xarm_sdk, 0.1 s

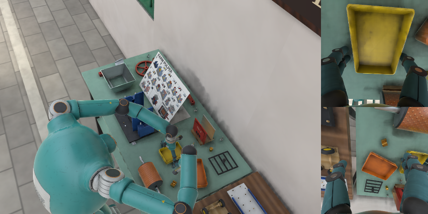R 402 -336 173, 1 0 -100, 0 100 0, 126, tips 0 -75 146, 12 74 147, -12 74 147. L 489 -122 24, 0 0 -100, -19 -98 0, 116, tips 0 68 146, 12 -66 147, -12 -66 147. Base. Camera -172 -766 1581, 42 47 -77, 78 -63 4
right.set_servo_cartesian([401.5, -336.1, 172.9, 179.9, 0.4, 180.0])
right.set_gripper_position(850)
right.move_thumb(0.0, -74.9, 145.6)
right.move_index(11.5, 73.7, 146.7)
right.move_middle(-11.5, 73.7, 146.7)
left.set_servo_cartesian([488.6, -121.7, 24.0, -179.9, -0.1, -10.9])
left.set_gripper_position(784)
left.move_thumb(0.0, 67.6, 145.8)
left.move_index(11.5, -65.8, 146.6)
left.move_middle(-11.5, -65.8, 146.6)
base.move(0.0, 0.0, 0.0)

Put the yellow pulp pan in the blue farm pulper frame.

right.set_servo_cartesian([401.5, -336.1, 172.7, 179.9, 0.4, 180.0])
right.move_index(11.5, 73.6, 146.8)
right.move_middle(-11.5, 73.6, 146.8)
left.set_servo_cartesian([487.5, -124.3, 26.1, -179.9, -0.1, -10.9])
left.set_gripper_position(782)
left.move_thumb(0.0, 67.5, 146.1)
left.move_index(11.5, -65.5, 146.9)
left.move_middle(-11.5, -65.5, 146.9)
base.move(-0.1, -0.1, 0.0)
